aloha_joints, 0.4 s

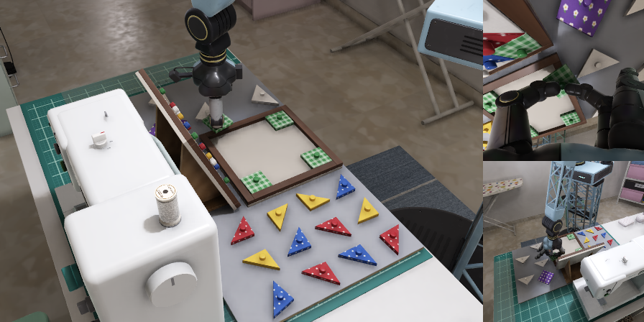R joints -38 61 -15 108 38 14 48, 606 241 82, 5 -6 -100, 59 -80 8, 6, tips 0 -17 158, 30 108 170, 0 12 160, -30 108 170. Torso joints 671. Camera 7 1019 863, 41 -60 -69, -84 -55 -2
[-0.667, 1.068, -0.258, 1.886, 0.658, 0.243, 0.835, 0.04, 0.000, -0.017, 0.158, 0.030, 0.108, 0.170, 0.000, 0.012, 0.160, -0.030, 0.108, 0.170, 0.671]

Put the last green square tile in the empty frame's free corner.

[-0.734, 1.089, -0.275, 1.908, 0.758, 0.241, 0.985, 0.00, 0.000, -0.016, 0.157, 0.030, 0.114, 0.165, 0.000, 0.008, 0.158, -0.030, 0.114, 0.165, 0.671]
